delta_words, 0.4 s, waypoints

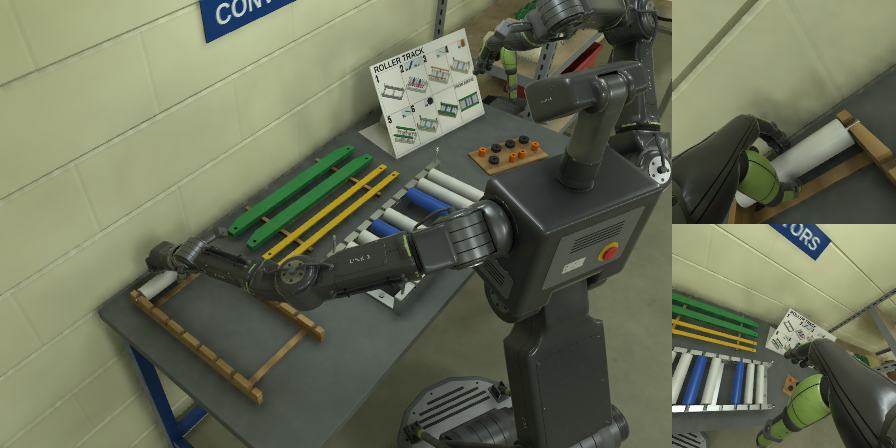R 333 634 1076, 0 100 0, -43 0 90, 96, tips 15 -12 123, 21 106 124, 4 106 125, -13 107 122, -28 104 102. L -416 1116 975, -16 98 13, 76 21 -62, 44, tips 16 -18 125, 24 -76 126, 6 -76 126, -10 -40 66, -21 -40 59. Base. Camera 1156, 0 70 72, 100 0 0

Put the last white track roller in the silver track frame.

R right 0 L left 1 down 5 tipaway 0t500500500i500499500r500500499l500500500 B500500500
